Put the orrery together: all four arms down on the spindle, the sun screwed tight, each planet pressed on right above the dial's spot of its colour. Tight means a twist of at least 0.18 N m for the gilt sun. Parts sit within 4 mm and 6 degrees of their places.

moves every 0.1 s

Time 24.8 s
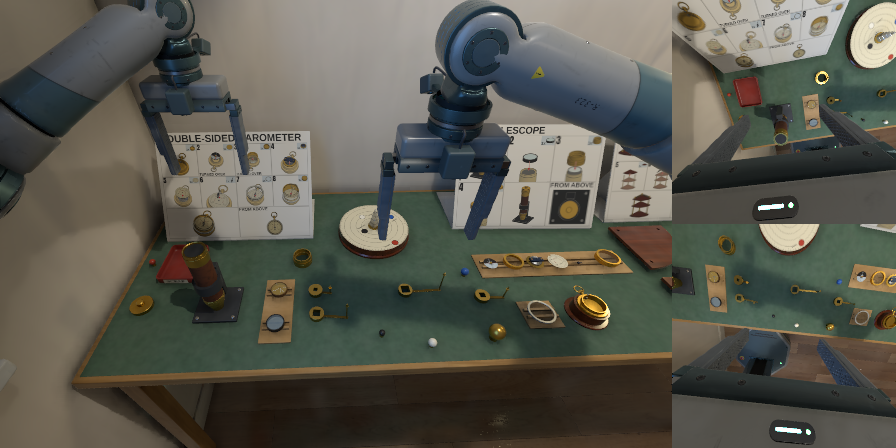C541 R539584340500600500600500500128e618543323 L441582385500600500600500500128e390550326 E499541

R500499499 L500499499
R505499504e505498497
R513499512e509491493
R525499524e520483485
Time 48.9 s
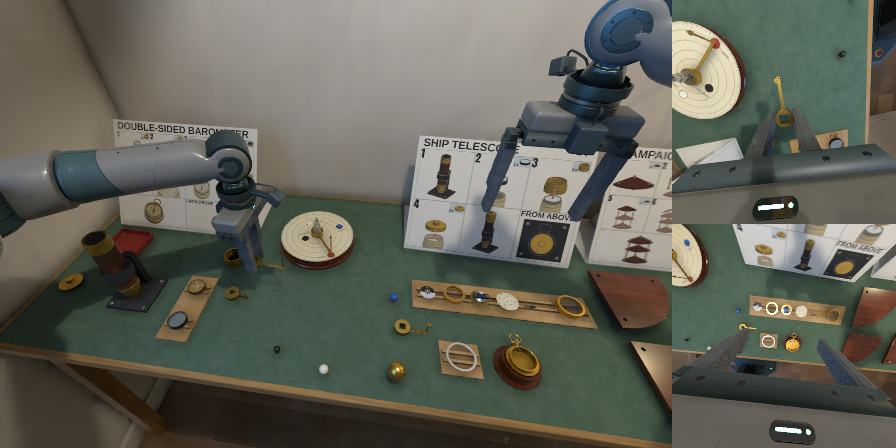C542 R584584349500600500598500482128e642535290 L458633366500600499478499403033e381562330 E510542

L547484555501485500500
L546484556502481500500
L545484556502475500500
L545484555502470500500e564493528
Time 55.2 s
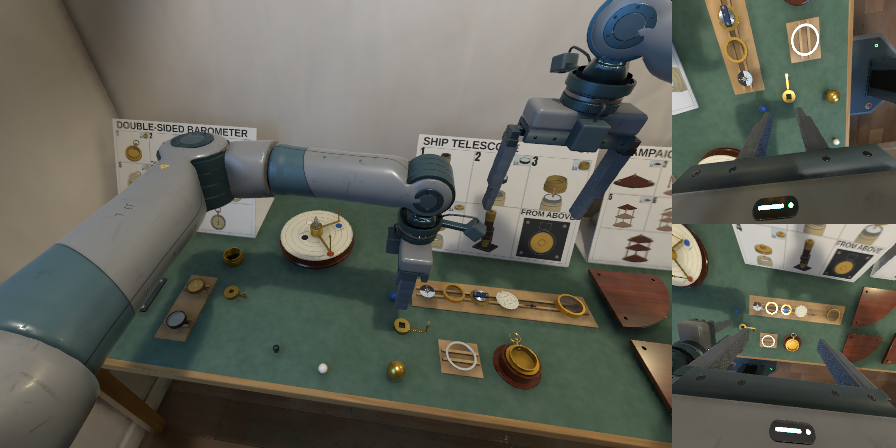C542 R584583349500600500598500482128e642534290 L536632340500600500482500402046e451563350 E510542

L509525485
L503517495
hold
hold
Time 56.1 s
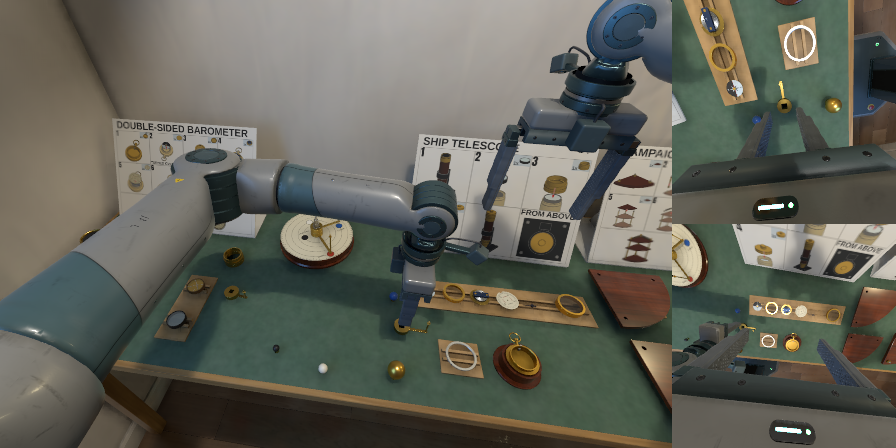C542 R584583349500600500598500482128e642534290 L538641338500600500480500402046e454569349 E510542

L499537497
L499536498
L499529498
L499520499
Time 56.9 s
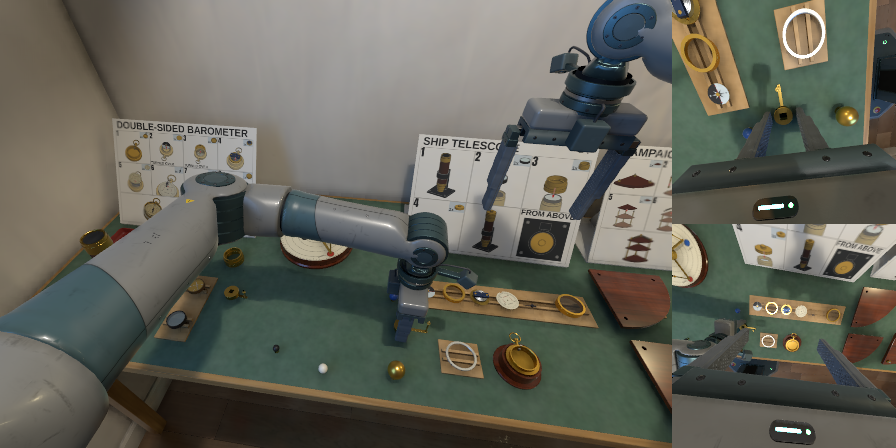C542 R584583349500600500598500482128e642534290 L538655337500600500480500402046e454578347 E510542

hold
hold
L499499499500499500460
L499499499500499500460
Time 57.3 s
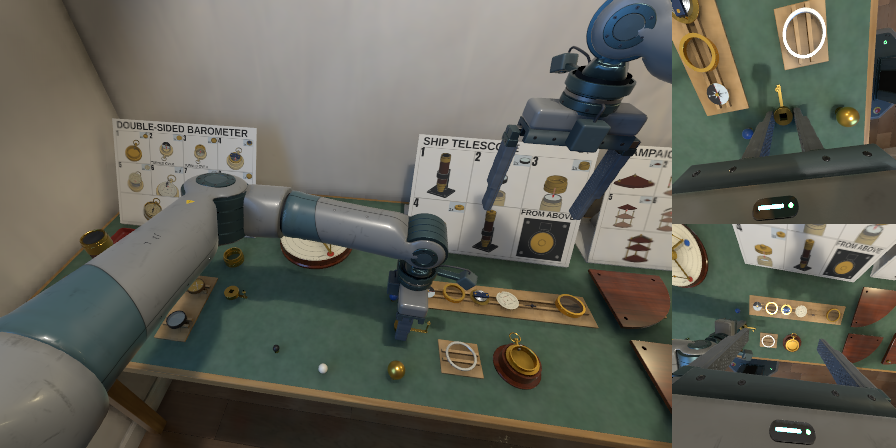C542 R584583349500600500598500482128e642534290 L538655337500600500480500402033e454579347 E510542

L499499499500500500463
hold
L499494499
L499485499
L499472500
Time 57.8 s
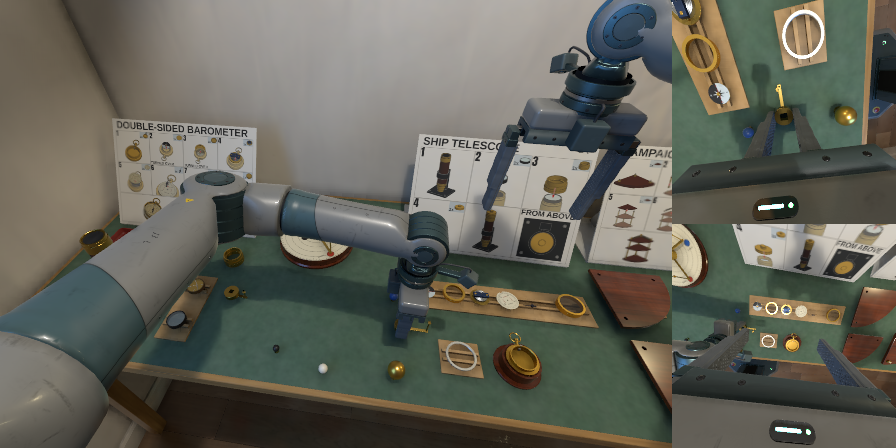C542 R584583349500600500598500482128e642534290 L538654337500600500480500402033e454578347 E510542

L499459500
L499456500
L499462499e501477504
L499474499e501481503
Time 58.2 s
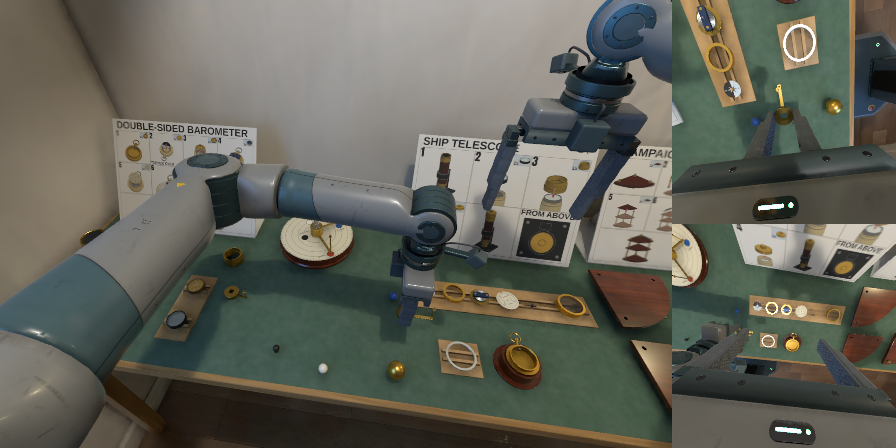C542 R584583349500600500598500482128e642534290 L538641337500600500480500402033e454571349 E510542

L499485499e503490501
Le502497500
hold
hold
hold
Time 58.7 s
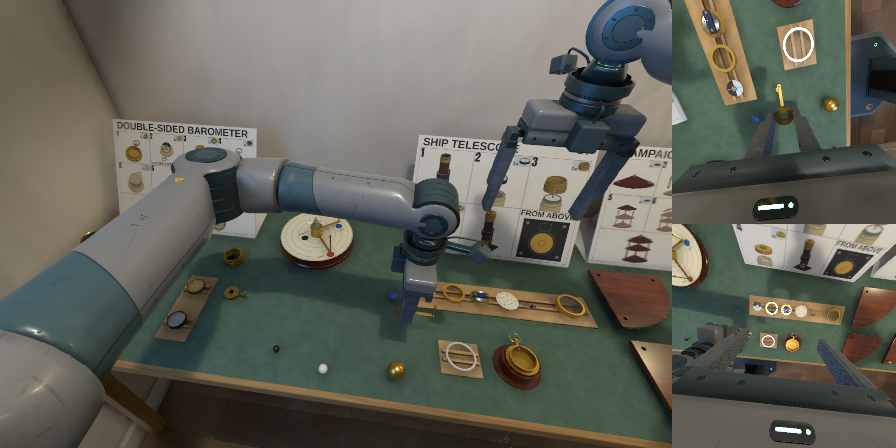C542 R584583349500600500598500482128e642535290 L538639337500600500480500402033e454569349 E510542

L494497506500493500500
L488495514500485500500
L479492526500474500500
L472490535500465500500
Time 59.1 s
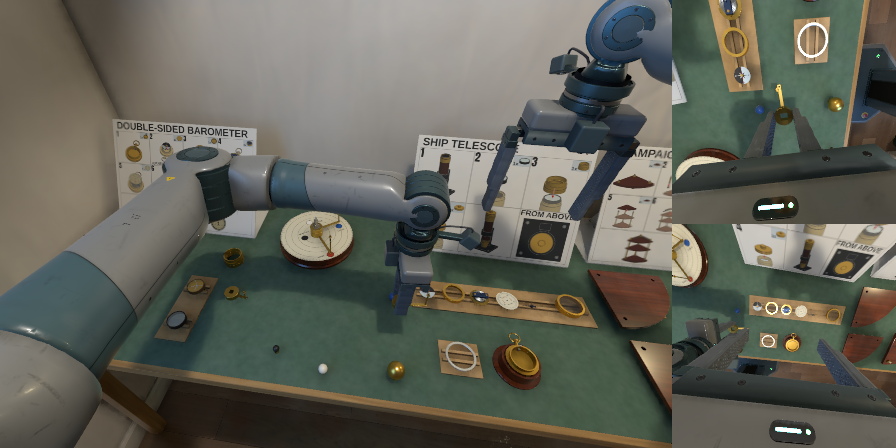C542 R584583349500600500598500482128e642535290 L534637342500600500498500400033e451568349 E510542

L467489542500460500500
L465488544501457500500e466494501
L465487545501457500500e470491501
L466487545501456500500
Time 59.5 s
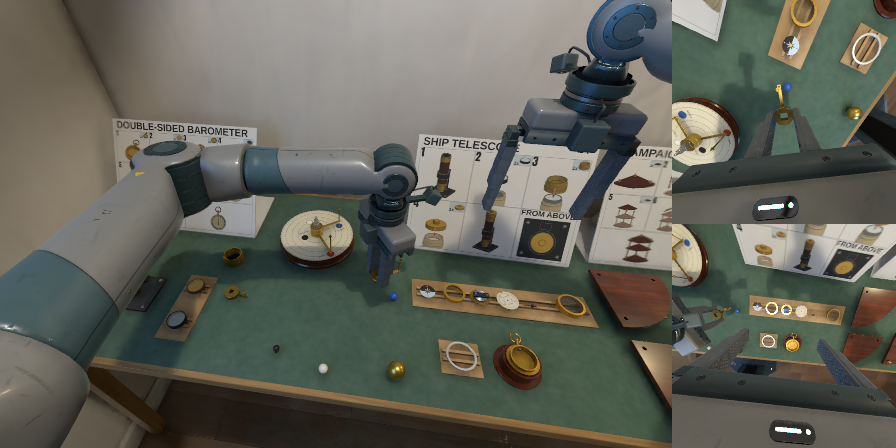C542 R584583349500600500598500482128e642534290 L524633357500600500544500410033e441566350 E510542

L466487545500456500500
L466487545500456500500
L465487546501457500500
L465488546501457500500
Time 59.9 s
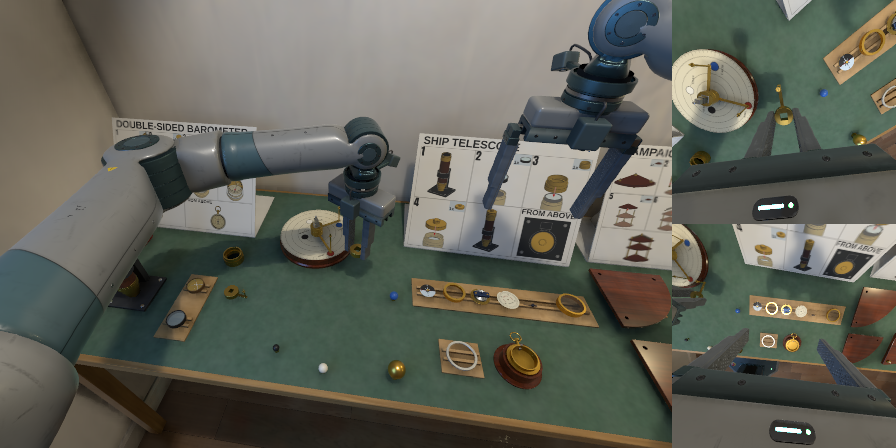C542 R584582349500600500598500482128e642534290 L514629372500600500581500441033e432564350 E510542

L466488545501456500500
L466488545500456500500e486493498
L466488545500456500500e490492499
L466488545501457500500e492493499
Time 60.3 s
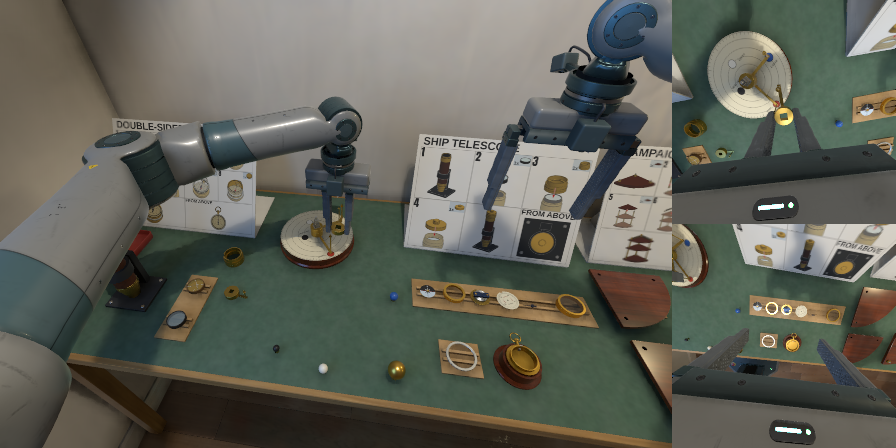C542 R584583349500600500598500482128e642534290 L503626386500600499599500486033e427562349 E510542

L467489544501457500500e496494500
L468491544501458501500e500494500
L470497539501462500500
L475503532501468500500
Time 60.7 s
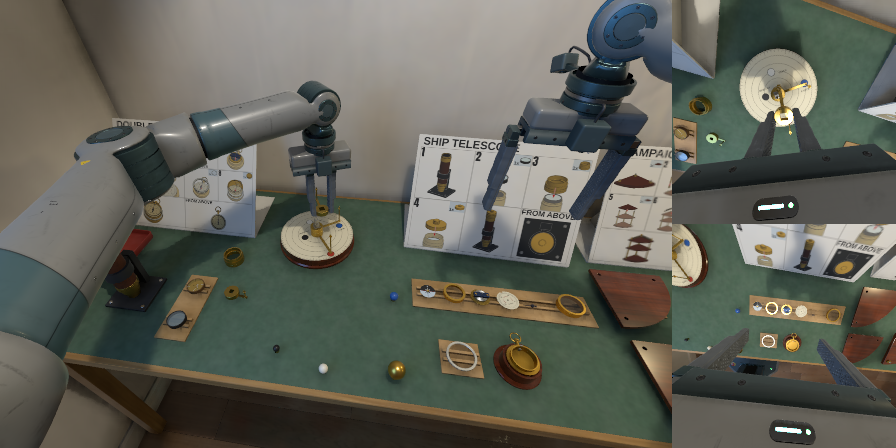C542 R584583349500600500598500482128e642534290 L494624400500600499595500531033e426560349 E510542

L483508521501479500500
L490510510
L496511503
L498510500
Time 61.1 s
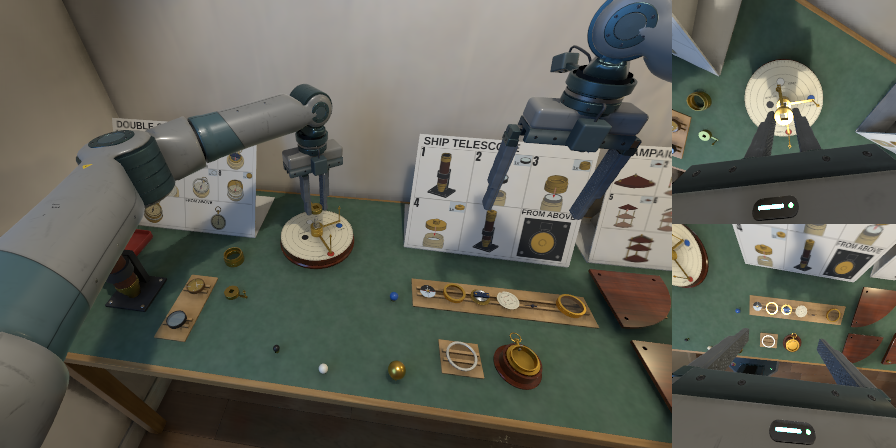C542 R584583349500600500598500482128e642534289 L491627404500600500590500543033e426561349 E510542

L499506500500499500500
L500503499
L500500499
hold
hold
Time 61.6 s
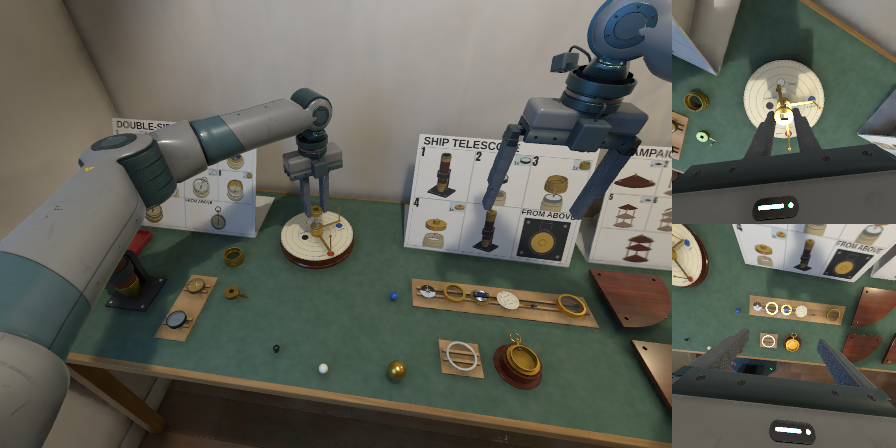C542 R584583349500600500598500482128e642534289 L491629404500600500590500544033e426563349 E510542

L500506499
L500513500
L499521499
L499523499
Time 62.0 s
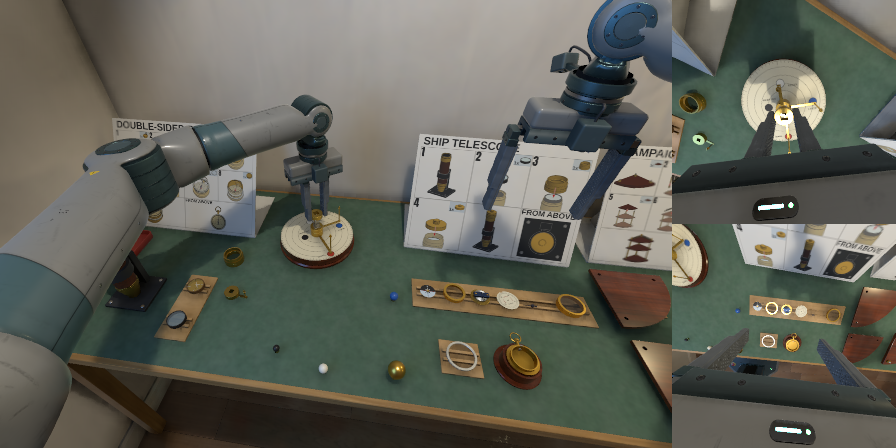C542 R584583349500600500598500482128e642534290 L491634405500600500590500544033e426565349 E510542

L499521498
L500516499
L499512499
L499510499
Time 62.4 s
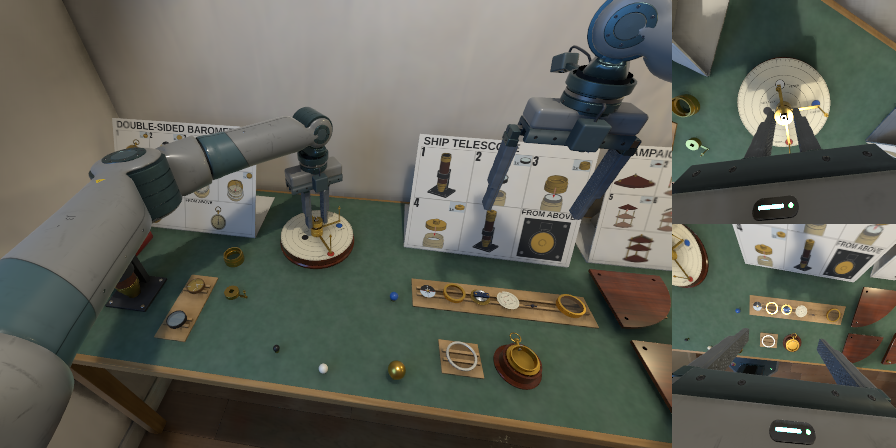C542 R584583349500600500598500482128e642534290 L491639405500600500590500544033e427568348 E510542

L499507499
hold
hold
L499500499500500500514
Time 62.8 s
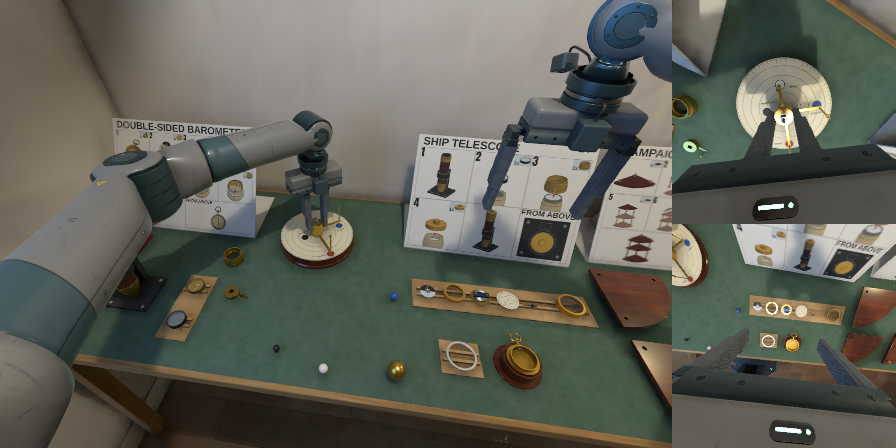C542 R584583349500600500598500482128e642534290 L491641405500600500590500544033e427569348 E510542

L499500499500500500511
hold
hold
L500497499
L500489499
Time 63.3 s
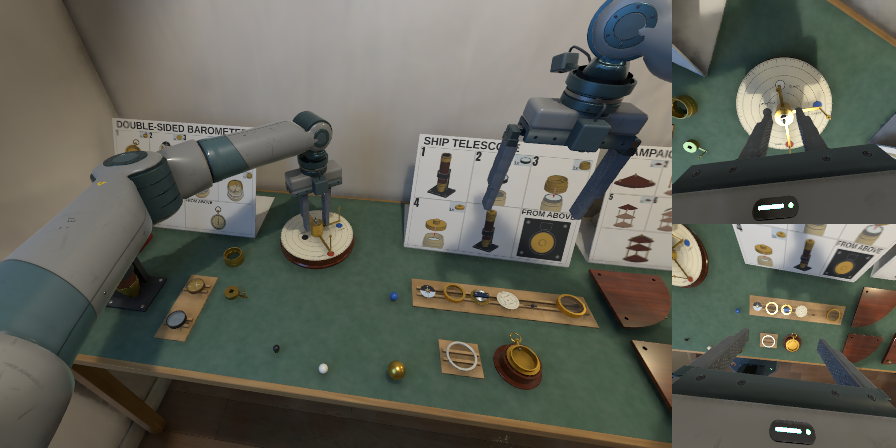C542 R584583349500600500598500482128e642534290 L490641405500600500590500544044e427569348 E510542

L500479499e502486502
L499465499e500480502
L496455497500500500505e497475502
L486458486
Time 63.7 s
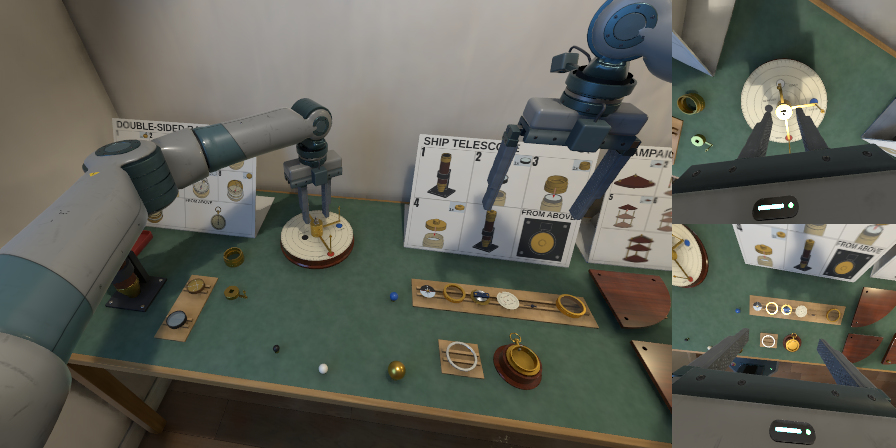C542 R584583349500600500598500482128e642534289 L490632404500600500590500544049e426564348 E510542

L474468475500500500497
L461482464
L454492458500499500500
L450500454499495500500
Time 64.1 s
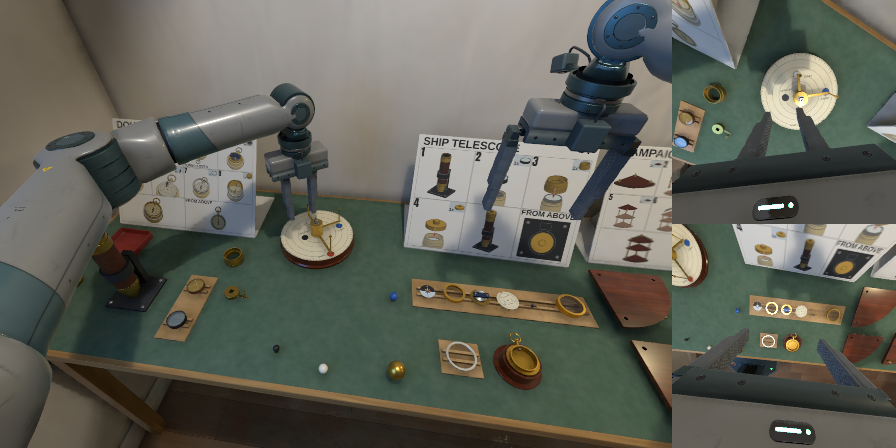C542 R584583349500600500598500482128e642534290 L481624396500600501590500544046e411561345 E510542

L450504453499491500500
L449505453499484500500e442505472
L449505453499478500500e443503469
L450505454499471500500e447502468
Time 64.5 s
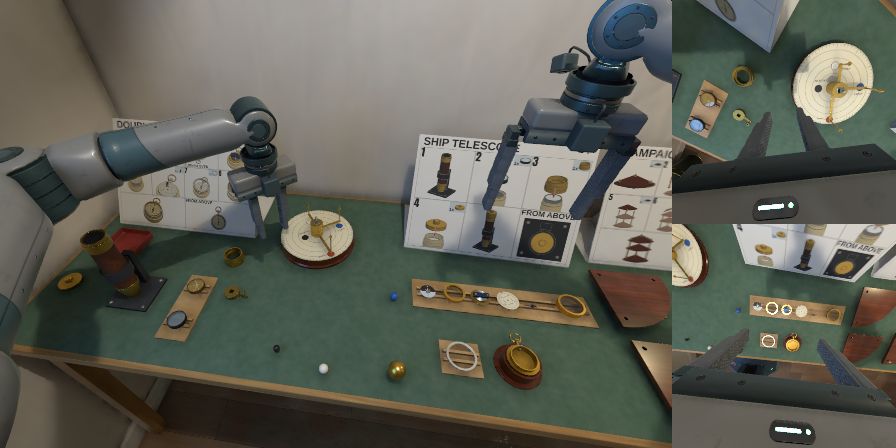C542 R584583349500600500598500482128e642534290 L465626382500600501582499557046e392562337 E510542

L452506455499465500500
L455507457499462500500
L457509459499461500500
L462516464499465500500
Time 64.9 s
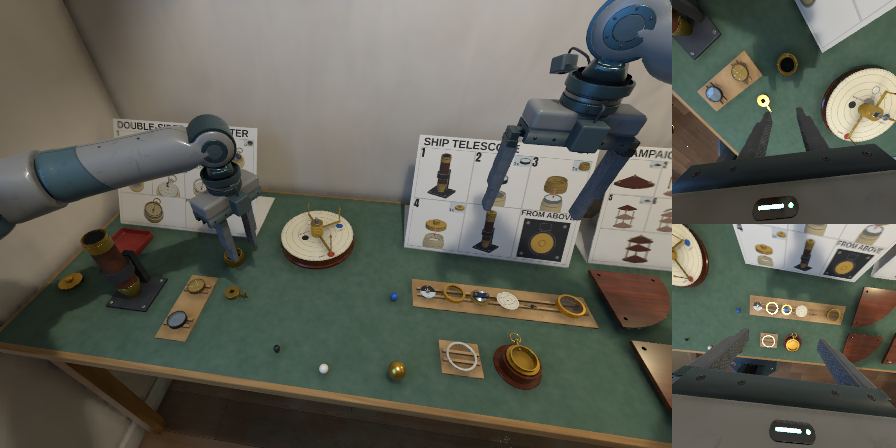C542 R584583349500600500598500482128e642534290 L450628368500600501554499584046e376563326 E510542

L468523470499470500500
L479526480499480500500
L489524488
L496516495
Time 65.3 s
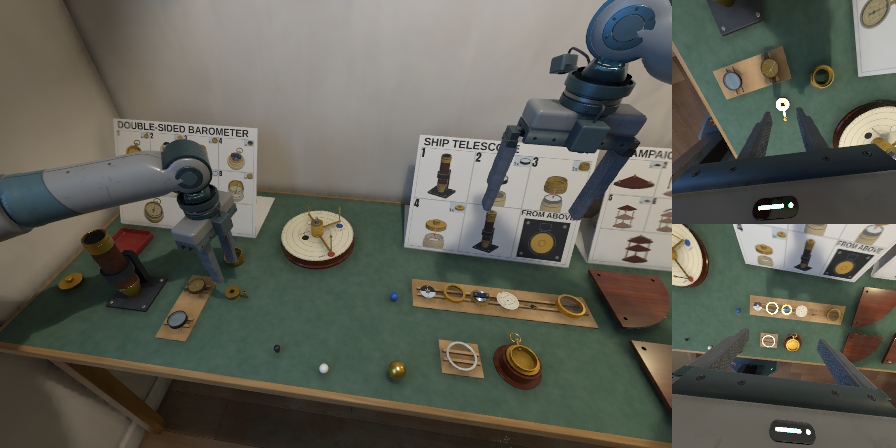C542 R585583349500600500598500482128e642535290 L441636361500600500530500595046e368567318 E510542

hold
hold
hold
hold
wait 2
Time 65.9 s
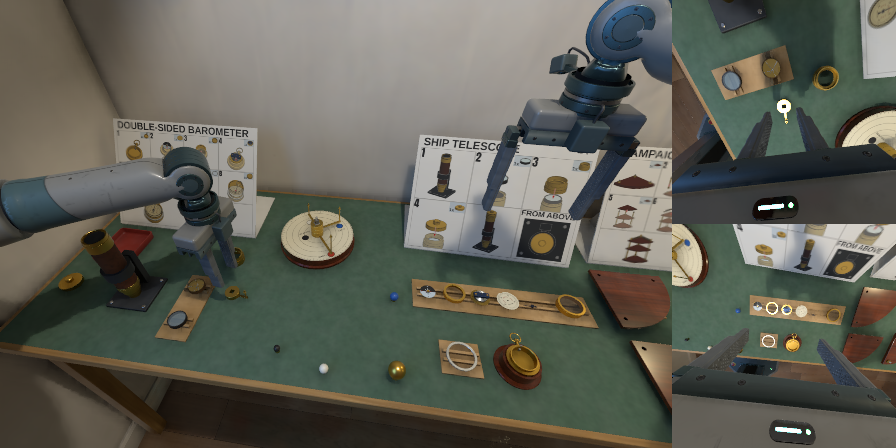C542 R584583349500600500598500482128e642534290 L441638361500600500529500596046e368567318 E510542

L501499499
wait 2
L501507499
L501517498500499500500
L501530498e503511501
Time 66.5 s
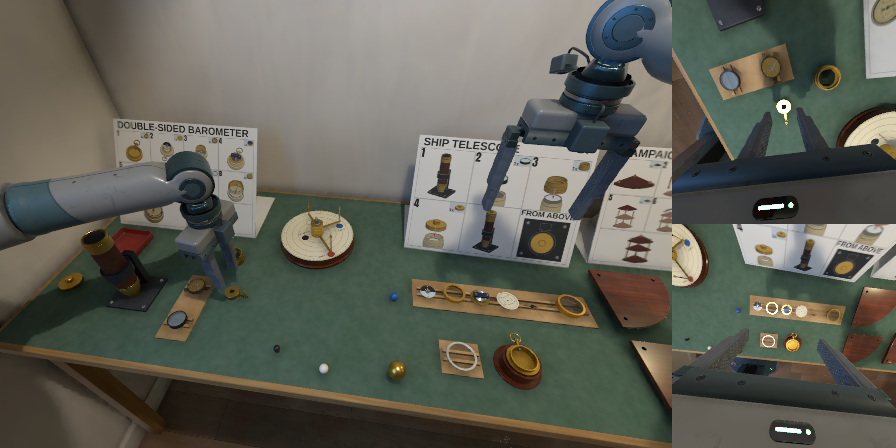C542 R584583349500600500598500482128e642534290 L441641361500600500529500596046e368568318 E510542

L501537499e504515501
L501536499500499500500e504514501
L501530499e503511501
L500520498e502509500
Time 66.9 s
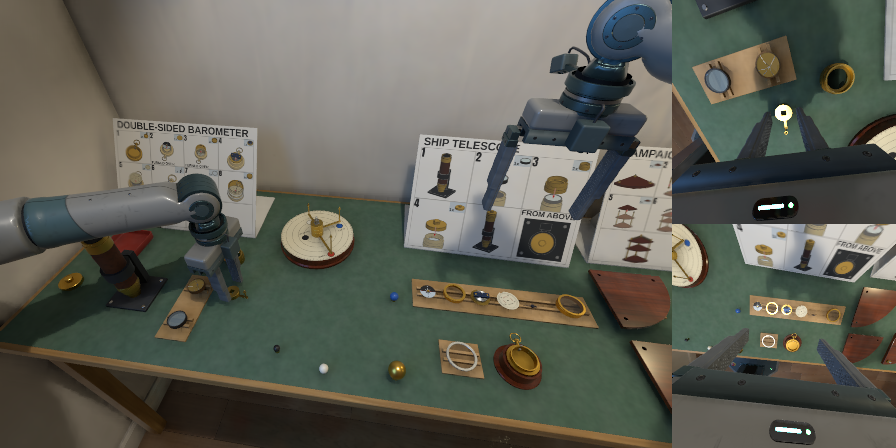C542 R584583349500600500598500482128e642534290 L442652360500600499528501596046e369572318 E510542

L500512499e501506500
L500507499
L500505499
hold
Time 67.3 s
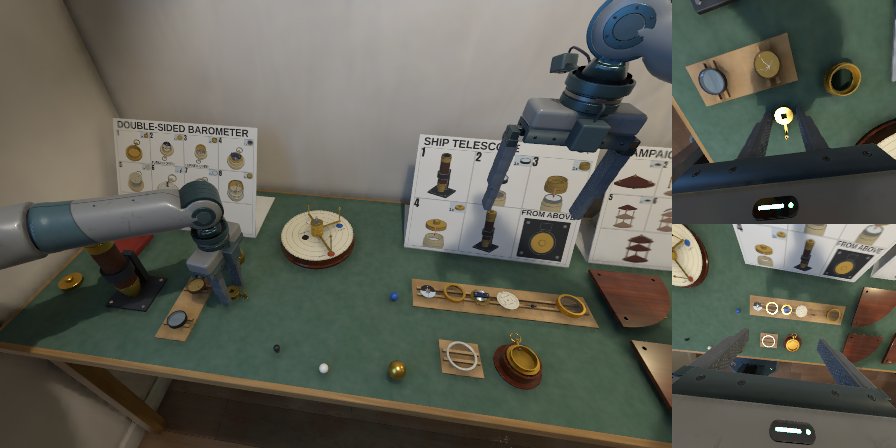C542 R584583349500600500598500482128e642534290 L442655360500600500528500596046e369574318 E510542

hold
hold
L501499499500500500460
L501499499500500500460
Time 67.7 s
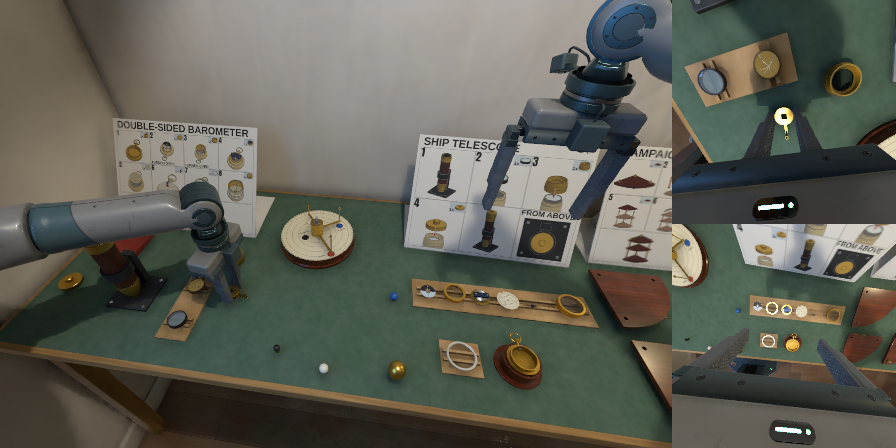C542 R584583349500600500598500482128e642534290 L442655360500600500528500596033e369574318 E510542

L501499499500500500466
L500499499
L500494499
L500485499
L500472499
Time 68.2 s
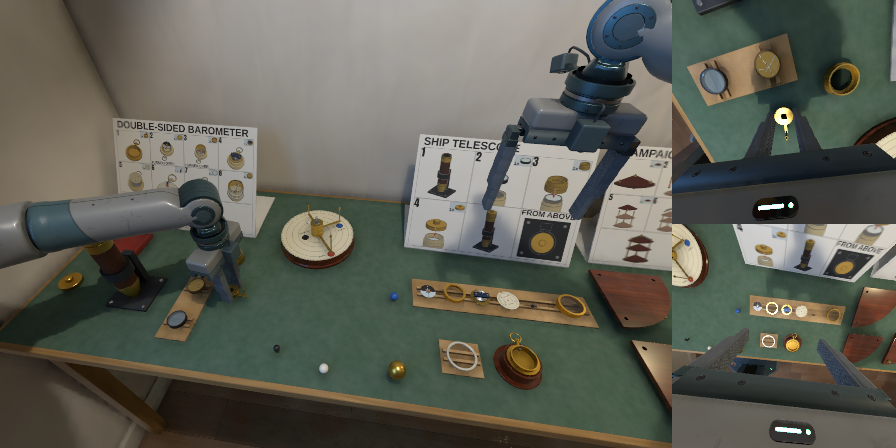C542 R584583349500600500598500482128e642534290 L442653360500600500528500596033e369574318 E510542

L500459499
L500456499
L500462499
L500474499500500500500
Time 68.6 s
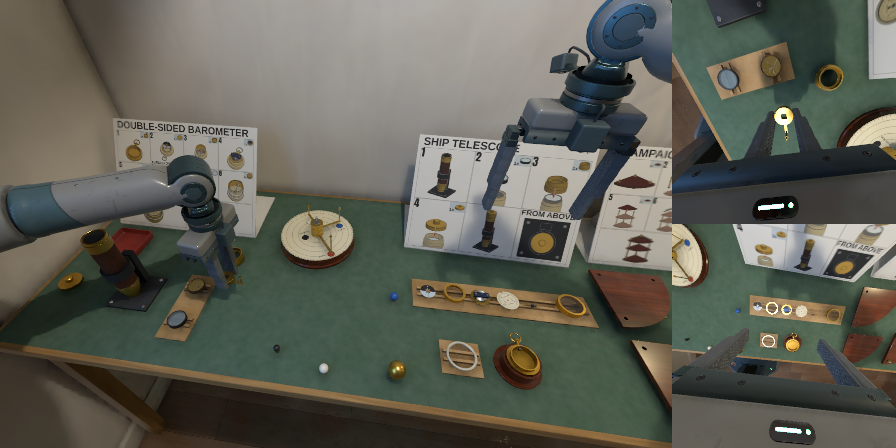C542 R584583349500600500598500482128e642534290 L442641360500600500528500596033e368569318 E510542

L500486499
hold
hold
hold
hold
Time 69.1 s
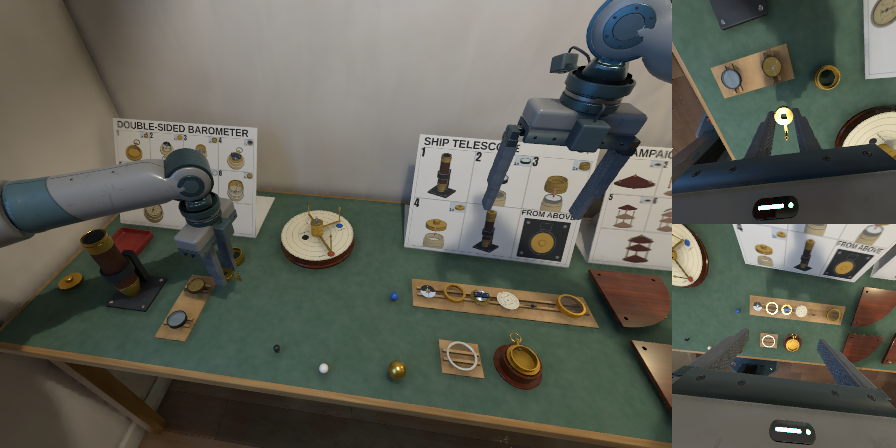C542 R584583349500600500598500482128e642534290 L442639360500600500528500596033e368568318 E510542

L505497503500506500500
L510495508500514500500
L518492516500525500500e519497519
L523490521500533500500e525495524
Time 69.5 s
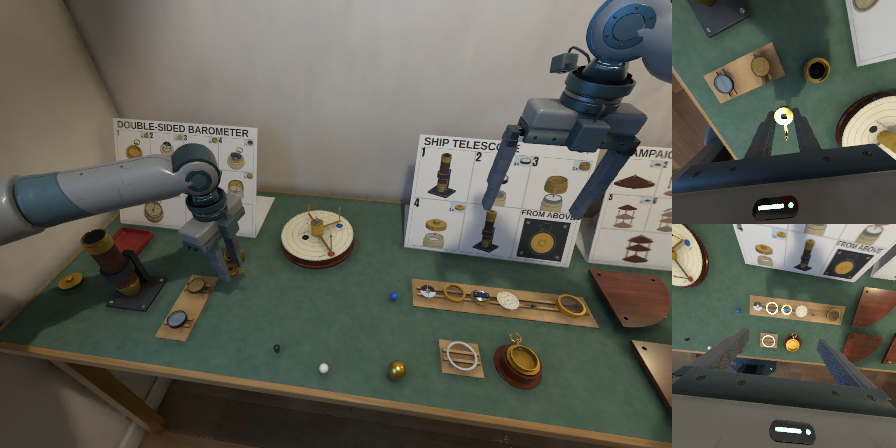C542 R584583349500600500598500482128e642534290 L445637364500600499544501590033e370567321 E510542

L528489525501539500500e528494526
L529488526501541500500
L530488527501542500500
L530488527501542500500
